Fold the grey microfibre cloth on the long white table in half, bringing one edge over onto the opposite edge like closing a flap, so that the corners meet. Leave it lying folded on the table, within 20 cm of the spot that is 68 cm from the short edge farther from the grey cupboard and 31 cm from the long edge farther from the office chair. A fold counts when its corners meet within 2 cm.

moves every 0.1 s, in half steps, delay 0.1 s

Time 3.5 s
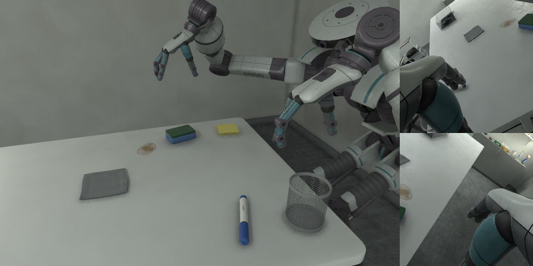C526 R473561511501600500403501478119t521487652i530630654m506630655e524572608 L560572392500600500598500522119t521514652i530370654m506370654e647588332

hold
R500494500 L500496500
R502482501e505478503 L502484501e504482500
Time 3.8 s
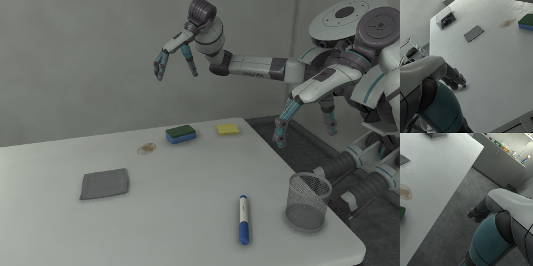C526 R473561511501600500403501478119t521487652i530630654m506630655e524572608 L560572392500600500598500522119t521514652i530370654m506370654e647588332

R503466499e511458506 L502468501e508466502
R504452500499500502500e516442509 L504452500499500502500e512450502
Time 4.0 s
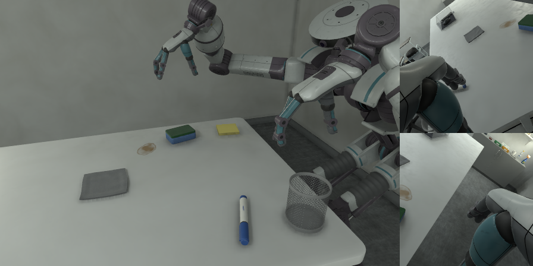C526 R473559511501600500403501478119t521487652i530630654m506630655e524570608 L560570392500600500598500522119t521513652i530370654m506370654e647587332

R504444500e513440505 L504444500e501452503
R502444501e511442501 L500444500e491456504
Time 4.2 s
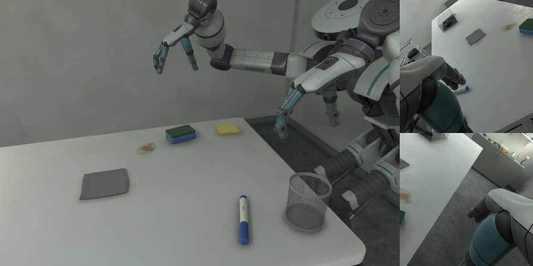C526 R474554511500600500403500478119t521487652i530630654m506630655e525564609 L560565392500600500598500522119t521514652i530370654m506370654e648582332

R497448501e509444500 L497448501e491458504
R497458501e511450501 L497458501e501458503
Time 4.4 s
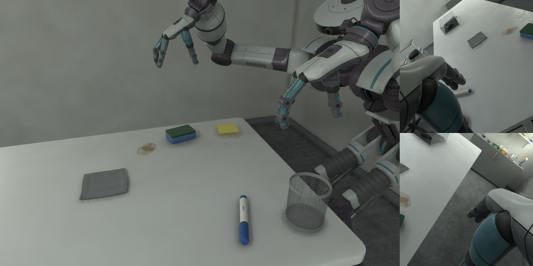C526 R474548511500600500403500478119t521487652i530630654m506630655e526558609 L560559392499600500598501522119t521514652i530370654m506370654e647577332

R500458500e510452503 L502460501e505458503
R502456501e509454500 L500458500e503460504
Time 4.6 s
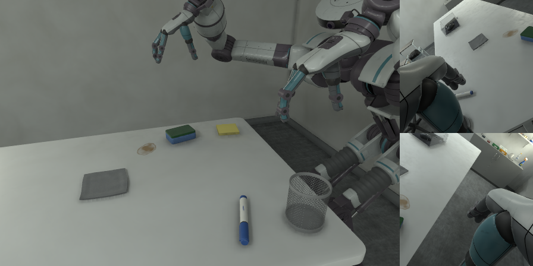C526 R474543511500600500403500478119t521487652i530630654m506630655e527553609 L560555392500600500598500522119t521514652i530370654m506370654e647573333

R500456500e509452500 L500454500e501458503
R498456499e509450500 L498454499e501456503
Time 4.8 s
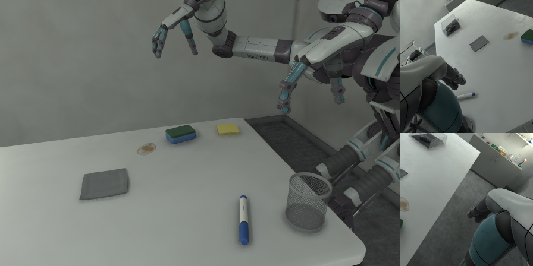C526 R474539511500600500403500478119t521487652i530630654m506630655e528548609 L560550392499600500598501522119t521514652i530370654m506370654e647569333

R498458499e509450500 L498456499e501458503
R498458499e508450502 L498456499e499460502
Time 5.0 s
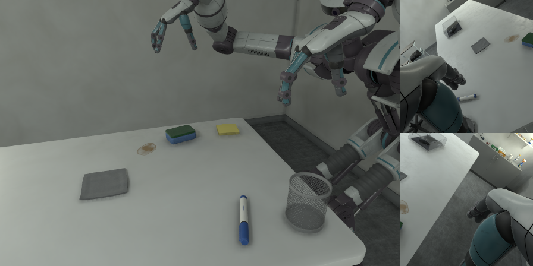C526 R474534511500600500403500478119t521487652i530630654m506630655e529543609 L560545392500600500598500522119t521514652i530370654m506370654e647564333

R498462499e506456501 L500462500e501464503
R498468499e506460501 L500466500e504466502
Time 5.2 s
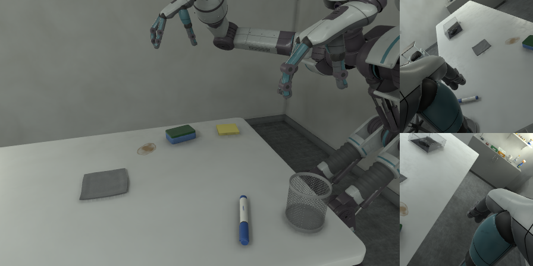C526 R474530511500600500403500478119t521487652i530630654m506630655e530538609 L560541392500600500598500522119t521514652i530370654m506370654e647560334

R498478499e507466504 L497476501e511468501
L498488499501500498500
